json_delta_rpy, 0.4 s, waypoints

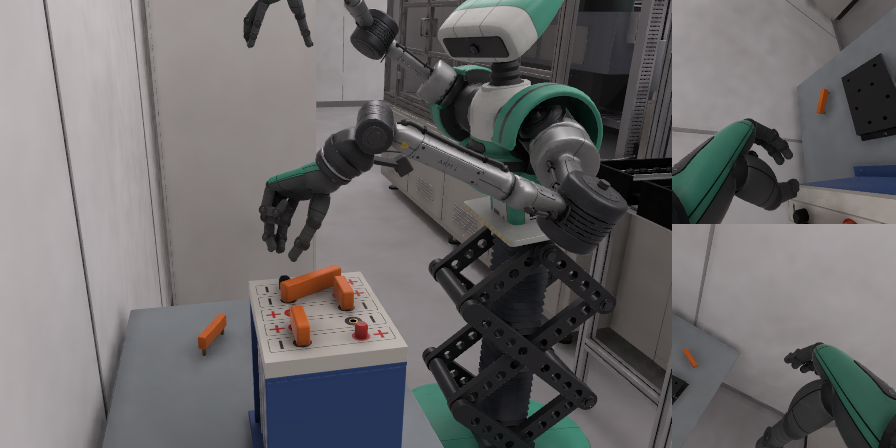R 543 -18 553, 0 0 -100, 100 0 0, 96, tips 15 -12 123, 21 106 124, 4 106 125, -13 107 122, -28 104 102. L 570 433 286, 36 24 -90, -54 84 0, 26, tips 15 -26 125, 23 -67 125, 6 -67 125, -10 -41 66, -22 -40 59. Base. Camera 622 1217 607, -15 -93 -34, -99 15 1

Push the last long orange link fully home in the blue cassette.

{"right": {"position": {"x": 0.2, "y": 0.2, "z": -0.1}}, "left": {"position": {"x": 57.9, "y": -110.9, "z": -75.2}, "rotation": {"roll": -5.4, "pitch": 8.1, "yaw": 12.6}, "thumb": {"thumb_x": 0.2, "thumb_y": 0.6, "thumb_z": 0.0}, "index": {"index_x": 0.0, "index_y": -0.1, "index_z": 0.0}, "middle": {"middle_x": 0.0, "middle_y": -0.1, "middle_z": 0.0}, "ring": {"ring_x": 0.0, "ring_y": 0.0, "ring_z": -0.5}, "little": {"little_x": 0.7, "little_y": 1.0, "little_z": 1.0}}, "base": {"forward": 0.0, "left": -0.1, "turn_left": 0.0}}
